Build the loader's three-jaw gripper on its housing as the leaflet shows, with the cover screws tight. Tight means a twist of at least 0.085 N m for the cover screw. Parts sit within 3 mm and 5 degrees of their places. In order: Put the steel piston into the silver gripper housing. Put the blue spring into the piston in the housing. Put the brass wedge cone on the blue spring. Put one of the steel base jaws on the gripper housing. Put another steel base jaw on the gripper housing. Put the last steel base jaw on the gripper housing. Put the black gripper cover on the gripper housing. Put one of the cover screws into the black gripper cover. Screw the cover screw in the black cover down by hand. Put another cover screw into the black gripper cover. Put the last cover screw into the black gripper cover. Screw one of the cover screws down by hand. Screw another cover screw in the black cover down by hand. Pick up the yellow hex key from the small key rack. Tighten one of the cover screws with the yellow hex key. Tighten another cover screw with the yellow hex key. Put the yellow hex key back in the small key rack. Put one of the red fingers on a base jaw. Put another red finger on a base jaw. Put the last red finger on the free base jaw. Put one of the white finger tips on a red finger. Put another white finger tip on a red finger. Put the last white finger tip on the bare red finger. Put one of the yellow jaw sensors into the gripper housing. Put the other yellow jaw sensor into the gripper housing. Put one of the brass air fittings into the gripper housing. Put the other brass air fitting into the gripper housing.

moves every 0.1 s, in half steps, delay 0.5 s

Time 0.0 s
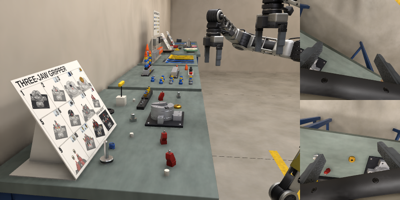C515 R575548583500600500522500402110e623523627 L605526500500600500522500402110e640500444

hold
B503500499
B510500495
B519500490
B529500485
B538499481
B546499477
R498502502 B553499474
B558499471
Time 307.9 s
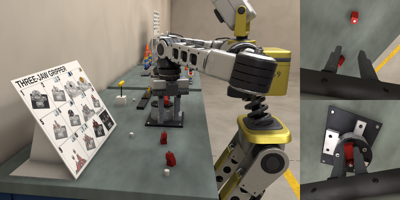C515 R516578531500600500407500463015e523524603 L514574458500600500599500516036e554527398

hold
R500504500
R500506500
R500508500
R500508500
R500510500
R500512500500500500500
hold
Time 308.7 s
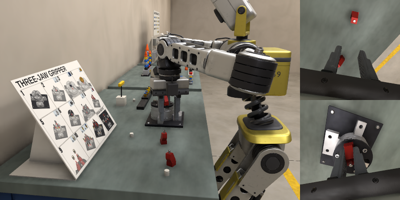C515 R516578531500600500407500463015e523525603 L514574458500600500599500516036e554527398

R500514500
hold
hold
R498512500
hold
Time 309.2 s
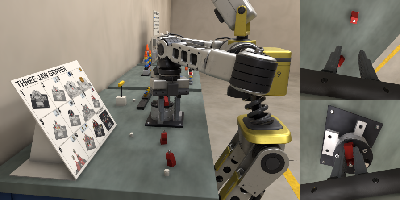C515 R516579531500600500407500463015e523525602 L514574458500600500599500516036e554527398

R498508500
R500506500
R500502500
R500500500
R500498500
R500496500
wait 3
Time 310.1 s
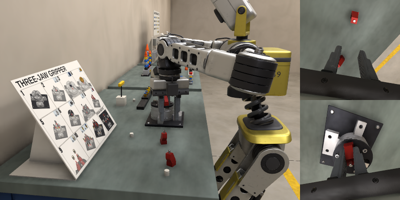C515 R516579531500600500407500463015e523525602 L514574458500600500599500516036e554527398

R498498500500500500515
hold
hold
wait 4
R500482500
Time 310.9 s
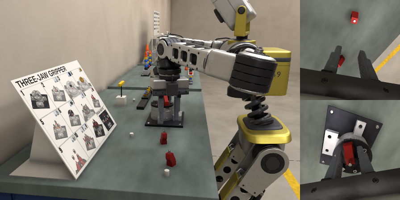C515 R515578531500600500407500463030e523524602 L514574458500600500599500516036e554527398

R500462500
R497440505
R493432517500504500500
R484452540500528500500
R478480561500550500500
R473496574500560500500
